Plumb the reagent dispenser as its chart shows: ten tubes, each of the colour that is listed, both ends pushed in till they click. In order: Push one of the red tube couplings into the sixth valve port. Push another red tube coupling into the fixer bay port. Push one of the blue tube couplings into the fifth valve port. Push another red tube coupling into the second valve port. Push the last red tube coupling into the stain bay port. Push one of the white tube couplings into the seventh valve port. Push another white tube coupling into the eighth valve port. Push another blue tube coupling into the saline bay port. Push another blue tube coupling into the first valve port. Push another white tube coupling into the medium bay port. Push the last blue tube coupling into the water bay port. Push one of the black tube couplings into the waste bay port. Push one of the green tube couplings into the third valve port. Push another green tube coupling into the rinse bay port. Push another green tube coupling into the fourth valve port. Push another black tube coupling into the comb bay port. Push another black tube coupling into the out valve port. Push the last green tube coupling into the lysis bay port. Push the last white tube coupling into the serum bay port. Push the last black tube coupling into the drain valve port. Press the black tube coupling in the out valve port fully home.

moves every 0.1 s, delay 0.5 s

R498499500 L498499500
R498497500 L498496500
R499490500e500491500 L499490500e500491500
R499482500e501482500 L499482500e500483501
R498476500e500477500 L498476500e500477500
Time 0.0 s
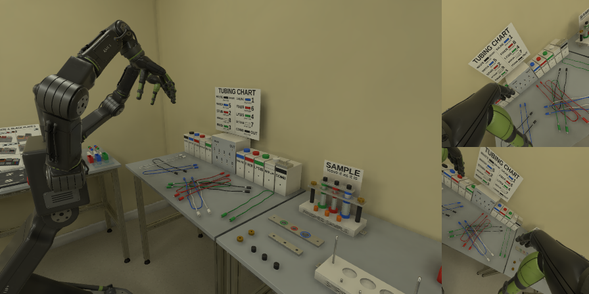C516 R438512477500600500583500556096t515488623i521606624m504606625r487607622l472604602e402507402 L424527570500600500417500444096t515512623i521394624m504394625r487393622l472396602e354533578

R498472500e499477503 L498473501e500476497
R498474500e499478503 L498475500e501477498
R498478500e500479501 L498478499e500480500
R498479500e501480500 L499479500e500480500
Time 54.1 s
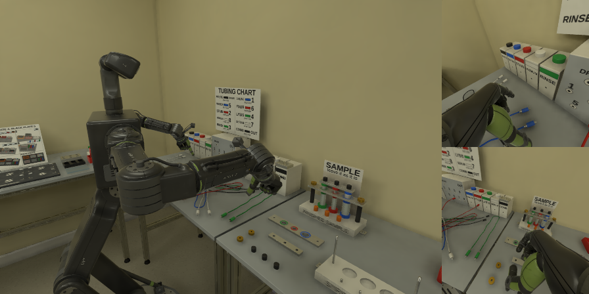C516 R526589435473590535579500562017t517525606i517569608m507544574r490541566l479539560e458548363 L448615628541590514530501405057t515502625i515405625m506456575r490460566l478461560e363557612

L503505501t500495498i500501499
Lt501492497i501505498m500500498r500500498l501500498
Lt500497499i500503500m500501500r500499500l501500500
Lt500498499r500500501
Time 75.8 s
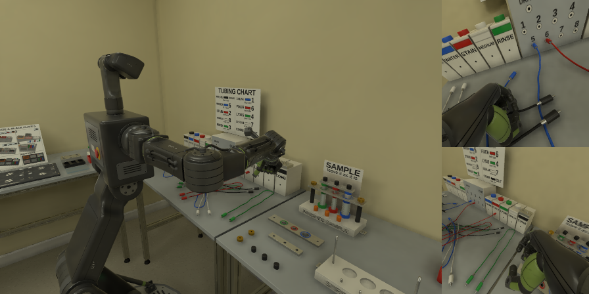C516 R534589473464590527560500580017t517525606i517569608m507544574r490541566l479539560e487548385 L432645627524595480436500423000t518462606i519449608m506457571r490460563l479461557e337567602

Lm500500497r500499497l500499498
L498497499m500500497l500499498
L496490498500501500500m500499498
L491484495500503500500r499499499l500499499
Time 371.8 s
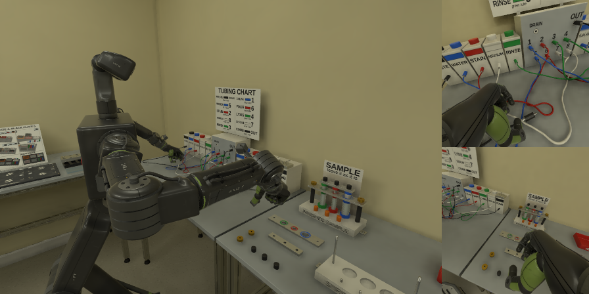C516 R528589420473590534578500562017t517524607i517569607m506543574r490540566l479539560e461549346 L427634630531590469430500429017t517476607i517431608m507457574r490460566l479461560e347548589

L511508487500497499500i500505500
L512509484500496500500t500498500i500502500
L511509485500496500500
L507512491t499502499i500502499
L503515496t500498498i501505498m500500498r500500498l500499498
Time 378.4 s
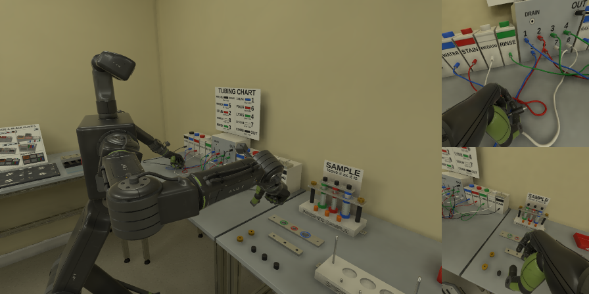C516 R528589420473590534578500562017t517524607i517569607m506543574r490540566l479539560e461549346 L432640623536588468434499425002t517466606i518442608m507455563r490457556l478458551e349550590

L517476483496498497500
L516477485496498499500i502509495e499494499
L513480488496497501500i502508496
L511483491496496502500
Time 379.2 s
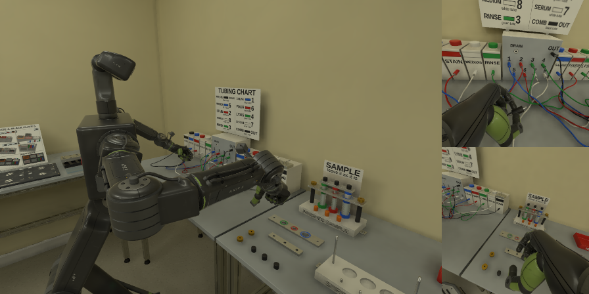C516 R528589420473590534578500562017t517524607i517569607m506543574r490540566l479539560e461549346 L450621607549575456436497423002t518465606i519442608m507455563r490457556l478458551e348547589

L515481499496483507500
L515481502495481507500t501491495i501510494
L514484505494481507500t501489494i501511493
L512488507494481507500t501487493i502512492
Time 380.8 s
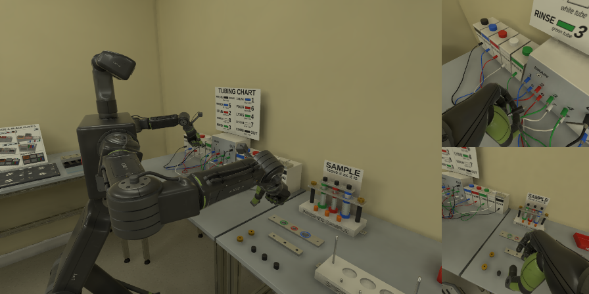C516 R528590420473590534578500562017t517524607i517569607m506543574r490540566l479539560e461549346 L472602616557580481526461412002t518465606i518442609m507455563r490457556l478458551e377564595

L502502506500494500500
L500500502
hold
L499499499501500500500
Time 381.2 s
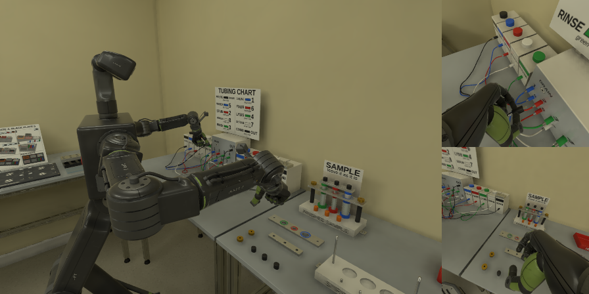C516 R528589420473590534578500562017t517524607i517569607m506543574r490540566l479539560e460549345 L477605624558581492550457425002t518465606i519443608m507455563r490457556l478458551e389568594

hold
L499499500
hold
L502499503499500500500
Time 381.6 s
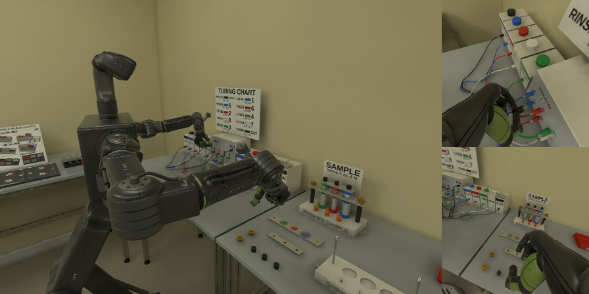C516 R528589420473590534578499562017t517524607i517569607m506543574r490540566l479539560e460549345 L479606626558581496556457429002t518465606i519443608m507455563r490457556l478458551e392569593

L507501508499501501500
L510502510499502502500
L511502511499501502500
L510502510499501501500
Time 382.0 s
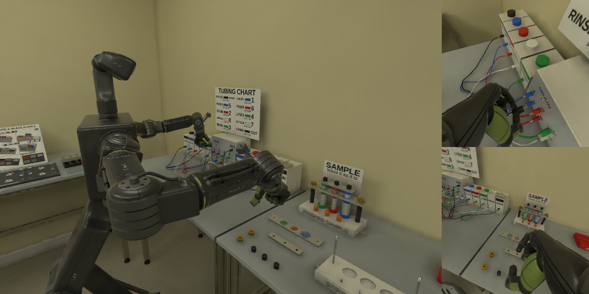C516 R528589420473590534578500562017t517524607i517569607m506543574r490540566l479539560e460549345 L479606626558582497556458429002t518465606i519443608m507455563r490457556l478458551e392569593

L508500507
L506499505
L505498504
L503498504
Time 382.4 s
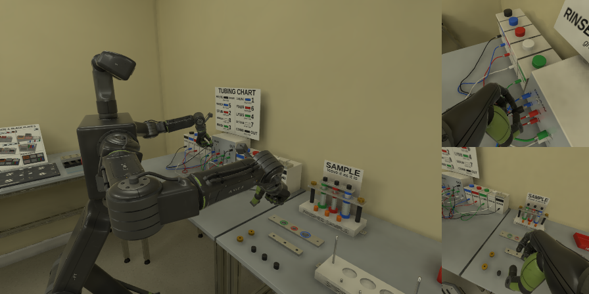C516 R528589420473590534578500562017t517524607i517569607m506543574r490540566l479539560e460549345 L482607630556583494556457429002t518465606i519443608m507455563r490457556l478458551e398569592

L502499503
L503498503
L504497502t501491496i502510494
Lt501489495i502511493
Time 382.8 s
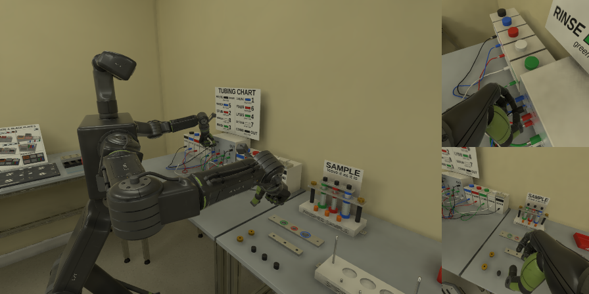C516 R528589420473590534578500562017t517524607i517569607m506543574r490540566l479539560e460549345 L486607633555583493555457429002t518465606i519443608m507455563r490457556l478458551e403569591

Lt502488494i502513492
L502497500t502486493i501515491
Lt503485492i502516490
Lt503484491i503516489
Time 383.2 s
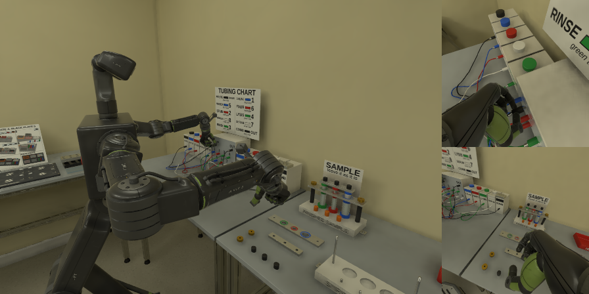C516 R528589420473590534578499562017t517524607i517569607m506543574r490540566l479539560e460549345 L487607634555583493556457429002t518465606i519442608m507455563r490457556l478458551e405568590

Li502517488
hold
L502497500
L503496501
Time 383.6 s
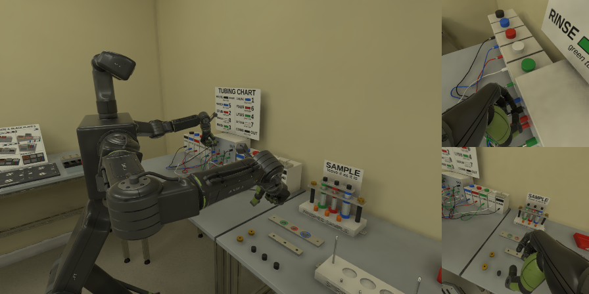C516 R528589420473590534578500562017t517524607i517569607m506543574r490540566l479539560e461549346 L487607634555583493556457429001t517465606i519442609m507455563r490457556l478458551e405568590

L504495502t504484491i503518488
L506495504
L507496504
L505498502i504517488
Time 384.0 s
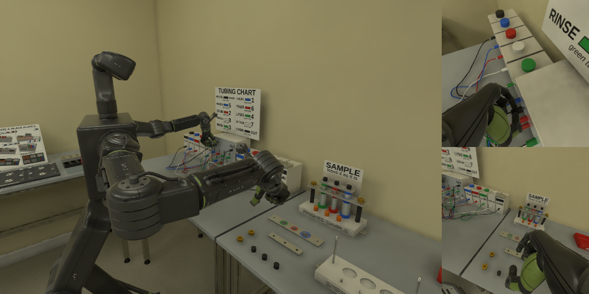C516 R528589420473590534578500562017t517524607i517569607m506543574r490540566l479539560e461549346 L487607634555583493556457429001t517464606i519442609m507455563r490457556l478458551e405568590

hold
L503497502
hold
hold
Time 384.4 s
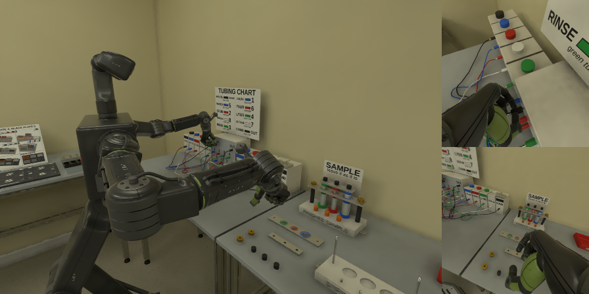C516 R528589420473590534578499562017t517524607i517569607m506543574r490540566l479539560e461549346 L488607635555583493556458429001t516464606i518442609m507455563r490457556l478458551e407568590

L502497500
L500498499
L498498499
L497498498
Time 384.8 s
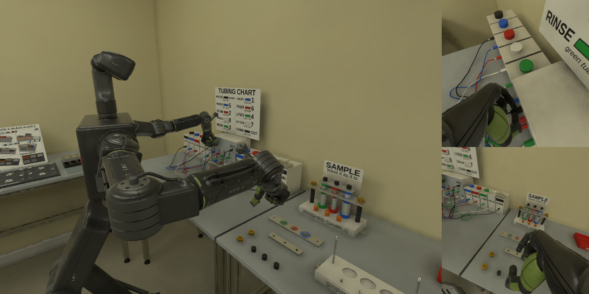C516 R528589420473590535578499562017t517524607i517569607m506543574r490540566l479539560e461549346 L489607635555583493556458429001t516464606i518442609m507455563r490457556l478458551e407568589

hold
hold
hold
L500498500t502492496i502509495
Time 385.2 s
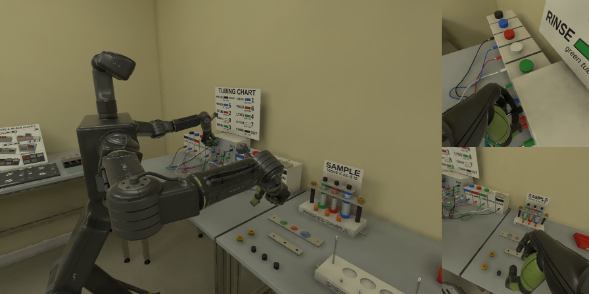C516 R528589420473590534578500562017t517524607i517569607m506543574r490540566l479539560e461549346 L488607635555583494556457429001t517464606i518442609m507455563r490457556l478458551e406568590

L501498501t499500500i500501500
Lt500502500i500498500
Lt500505502i499496500
Lt500511500i499489499m500501503r500501502l500501501
L499499500t500508499i499488498m500501507r500504503l500500503
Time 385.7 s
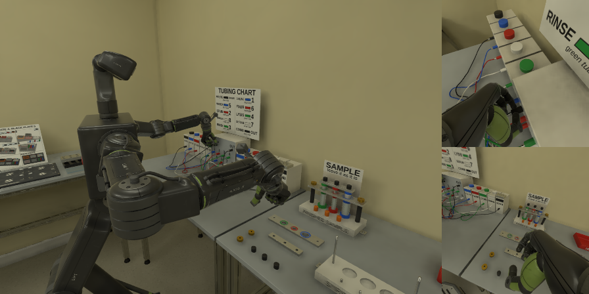C516 R528589420473590534578500562017t517524607i517569607m506543574r490540566l479539560e460549345 L488607635555583493555457429001t517465606i518442609m507455563r490457556l478458551e406568590

L495494500t500505499i499493499m500502507r500501505l500501504
L490487500i500499500m500500506r500501503l501503504
L485480496m500500505r500499505l501502505
L481476490e481490508
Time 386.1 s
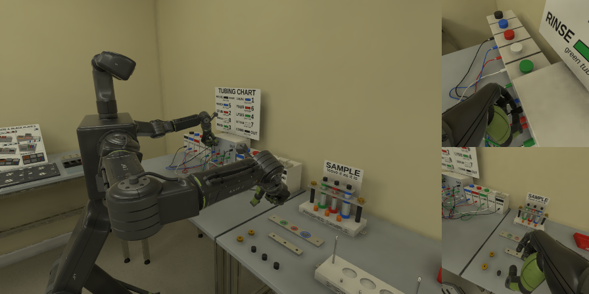C516 R528589420473590534578500562017t517524607i517569607m506543574r490540566l479539560e460549345 L489607635556583493555457429007t517468607i518439609m507455563r490457556l478458551e406568590

L480478482r500499503e479494507
L481483474501500500500r500500502l500500501e478498505
L484490468502499501500l500500501e482501503
L488495464502499501500r500501501e487501502
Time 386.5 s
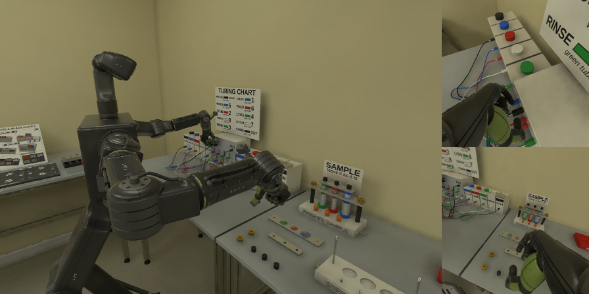C516 R528589420473590534578500562017t517524607i517569607m506543574r490540566l479539560e460549345 L487603635556583494555457429017t517475606i517430608m507456571r490459561l478461556e403567591

L491499463502500501500r500501501
L491501463502500501500
L492503464502500501500
L492504467503500501500
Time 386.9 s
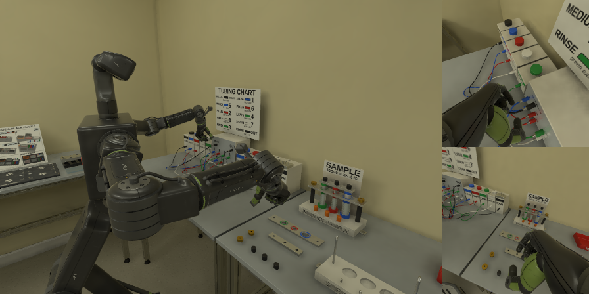C516 R528589420473590534578499562017t517524607i517569607m506543574r490540566l479539560e460549345 L478595626556583495556459428017t517475606i517430608m507456574r490459565l479461559e393565594

L494502476502499501500
L496501484501499501500
L498500492
hold
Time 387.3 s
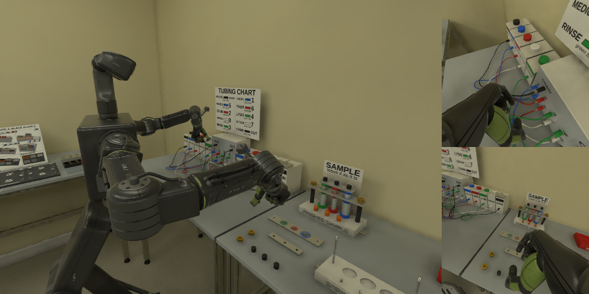C516 R528589420473590534578500562017t517524607i517569607m506543574r490540566l479539560e460549345 L475595611554584499557462427017t517475606i517430608m507456574r490460566l479461559e390567594

hold
L509499497501500499500
L520499493502500498500
L533501490502499497500
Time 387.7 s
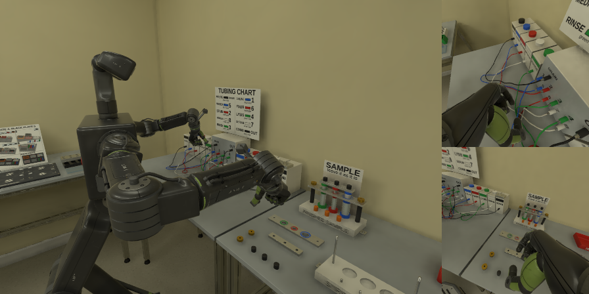C516 R528589420473590534578500562017t517524607i517569607m506543574r490540566l479539560e460549346 L473596601553585502558465427017t517475606i517430608m507456574r490460566l479461559e390568594

L542503488503498496500e539504489
L546506489504498496500
L542508493503498496500
L530510499502499497500
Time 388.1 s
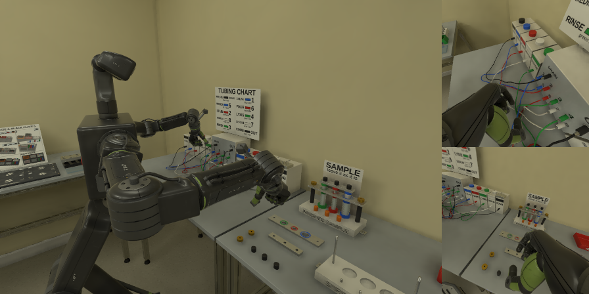C516 R528589420473590534578499562017t517524607i517569607m506543574r490540566l479539560e460549346 L475596600554584503558465426017t517475606i517430608m507456574r490460566l479461559e395569593

L517508503
L506504503
hold
L498500501
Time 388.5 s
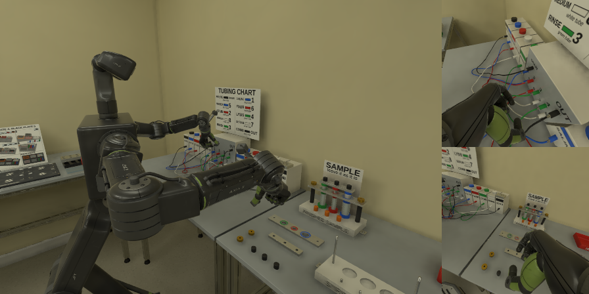C516 R528590420473590534578500562017t517524607i517569607m506543574r490540566l479539560e460549345 L494598596558581508558466426017t517475606i517430608m507456574r490460566l479461559e412571587

hold
hold
L499499501
L503500504t500495500i500505500
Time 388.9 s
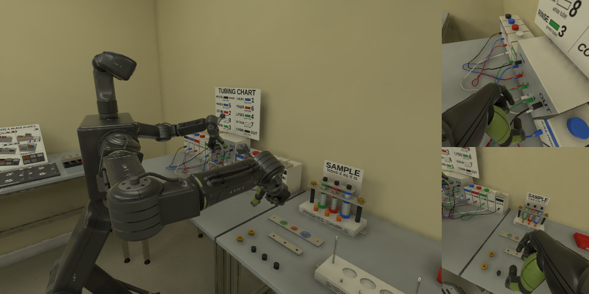C516 R528589420473590534578500562017t517524607i517569607m506543574r490540566l479539560e460549345 L501601596559580509558466426017t517475606i517430608m507456574r490460566l479461559e415572585

L510503508
L514506511t500499499i500501499
L515508512t501495498i501505498m500500498r500500498l500500499
L512509510t500501499i500502499m499500500r499500500l501500500
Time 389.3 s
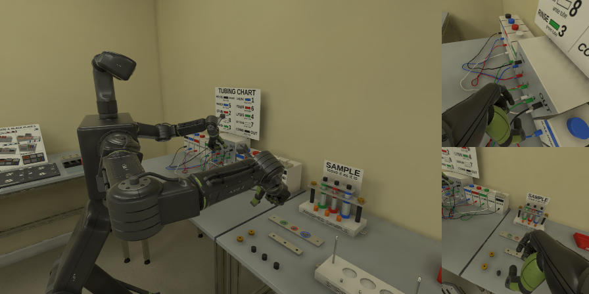C516 R528589420473590535578500562017t517524607i517569607m506543574r490540566l479539560e460549345 L501602597559580509558466426017t517475606i517430608m507456574r490460566l479461559e415572585

L509509504t500496499i501507498m500500498r500500498l500500498
L505507501t500501501i500500501m500500501r500500501l500500501
L501503500t501496499i501504499m500500499r500500499l500500499
Lt500501501i499497501m500500502r500500501l500500501
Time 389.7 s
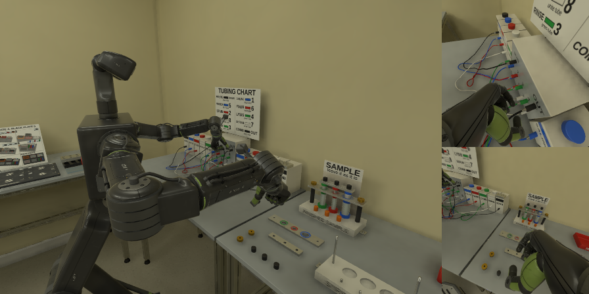C516 R528589420473590534578500562017t517524607i517569607m506543574r490540566l479539560e460549345 L507604601559580509558466426011t517471606i518435607m507456573r490460566l478461559e419572583

Li499497501r500500501
hold
hold
hold
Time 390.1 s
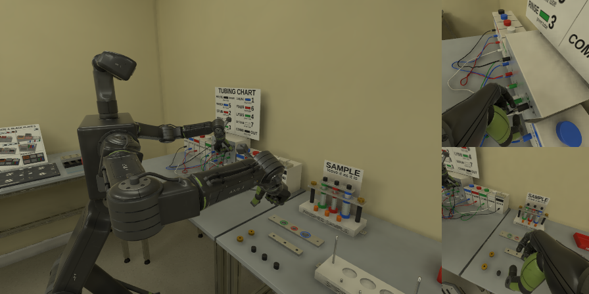C516 R528589420473590535578500562017t517524607i517569607m506543574r490540566l479539560e460549345 L510608602559580509558466426006t518469605i518439607m506457573r490460565l478461559e422573581

L498499501
L498499502
hold
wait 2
Lt500495500i501505500
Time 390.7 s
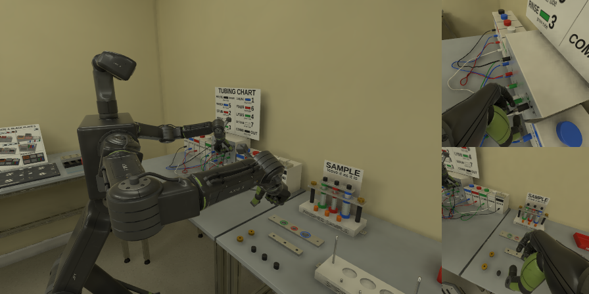C516 R528589420473590535578500562017t517524607i517569607m506543574r490540566l479539560e460549345 L510608602559580509558466426009t518470606i518436608m506457574r490460566l478461559e421573581

hold
Li501505500
Li500505500
Li500505500
Lt500499500i499500500
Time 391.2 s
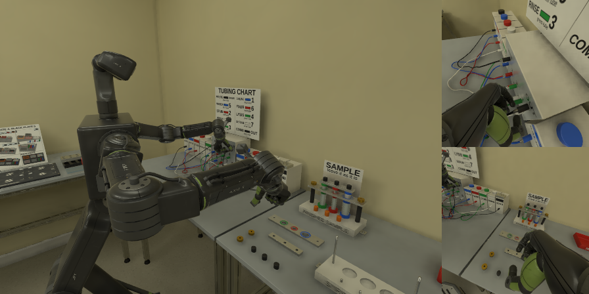C516 R528589420473590535578500562017t517524607i517569607m506543574r490540566l479539560e460549345 L510608602559580509558466426007t517469606i518437608m506457574r490460566l478461559e421573581

Lt500501500i500502499
Lt500497498i501505497m500500498r500500498l501500498
Lt501493496i502509495m500500497r500500497
L499498500t501492495i502510494m500500497r500500497l501500497
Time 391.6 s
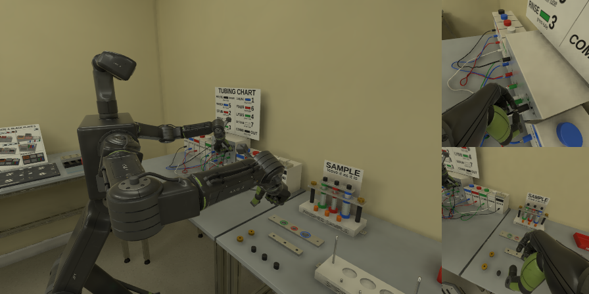C516 R528589420473590534578500562017t517524607i517569607m506543574r490540566l479539560e460549345 L510608602559580509558466426000t518465606i518442608m506457574r490460566l478461559e421573581

Lt501493496i502509495m500500497r500500497
Lt501492497i502510495m500500497r500500497l501500498
Lt501492496m500500497r500500497l501500498
Li502511494m500500497r500500497l500500498
Lt501492496i502512493m500500497l500500498
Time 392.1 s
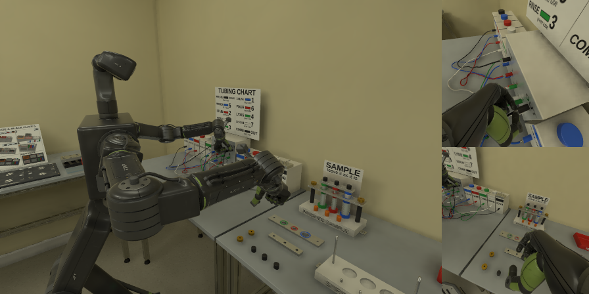C516 R528589420473590534578500562017t517524607i517569607m506543574r490540566l479539560e460549345 L510608602559580509558466426000t517464605i519444608m507457572r490460564l479461558e421573581

Lm500500497r500499497l500500498
hold
Lt501492496m500499498l500499498
L500498499500500500500
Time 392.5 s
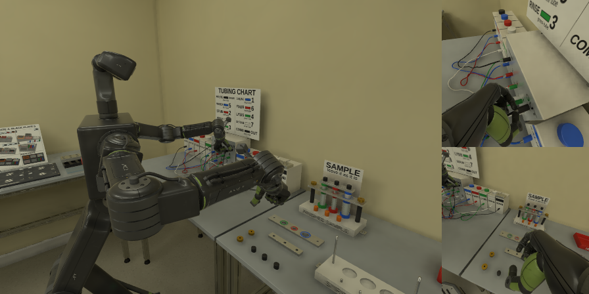C516 R528589420473590534578499562017t517524607i517569607m506543574r490540566l479539560e460549345 L510608602559580509558466426000t518463605i519443609m507456568r490460560l479461555e421573581

Lm500499498r499499499l500499499
hold
L500498500
L500498501r500498499l500499500
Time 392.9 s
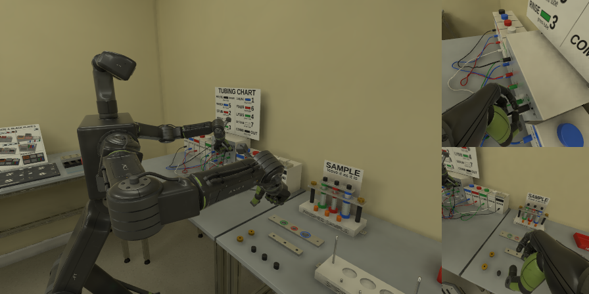C516 R528589420473590534578500562017t517524607i517569607m506543574r490540566l479539560e460549345 L510608603559580509558466426000t518463605i521443610m507456565r490460557l479460552e421573581

L501497502
L502497503
L503497503
L504497503
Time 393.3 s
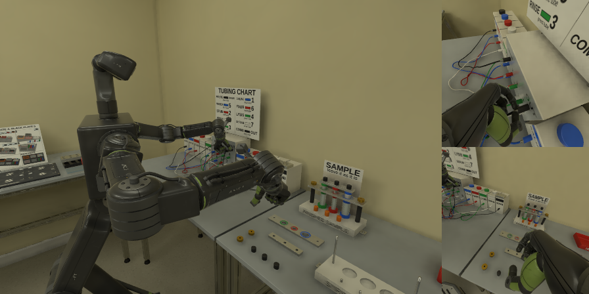C516 R528589420473590534578500562017t517524607i517569607m506543574r490540566l479539560e460549345 L510608602559580509558466427000t518463605i521443610m507455563r490459556l478459551e422573581

L505497503
L505497504
hold
hold
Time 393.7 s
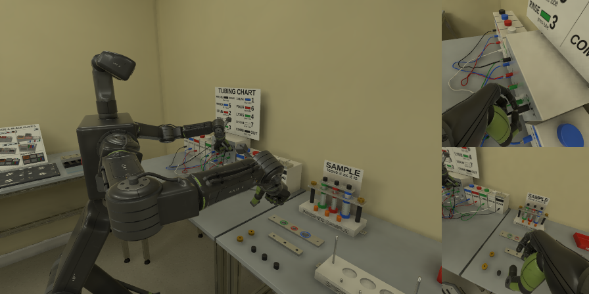C516 R528589420473590535578499562017t517524607i517569607m506543574r490540566l479539560e460549345 L510608603559580509559466427000t517462605i520443610m507455563r490457556l478458551e422573581

L501497501t502494498i500511493m500500501r500500501
L498497499t502501501i500503496m500501505r500501504l501501503
Lt501508502i499491498m500501509r500503508l501503505
L498497499t501512502i499488498m500499508r500502505l500502504
